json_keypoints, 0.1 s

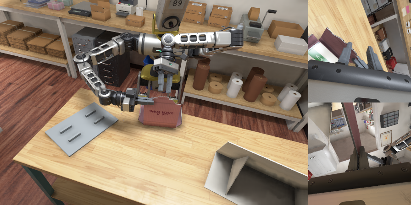R 488 -15 181, -5 100 0, -100 -4 1, 2. L 481 37 255, 73 6 -68, 51 -71 49, 37. Base. Camera 1106 27 750, -73 -4 -68, -11 99 7
{"right": {"points": [493.5, -134.9, 181.9, 499.2, -14.5, 181.3, 476.9, -15.5, 181.5]}, "left": {"points": [392.7, 30.0, 336.7, 495.1, 16.7, 269.2, 466.3, 57.3, 241.6]}, "base": [0.0, 0.0, 0.000]}

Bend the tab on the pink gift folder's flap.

{"right": {"points": [493.2, -134.3, 181.0, 498.0, -14.0, 180.3, 478.0, -14.8, 180.4]}, "left": {"points": [407.9, 31.4, 347.6, 503.2, 20.7, 270.0, 468.1, 56.1, 242.8]}}
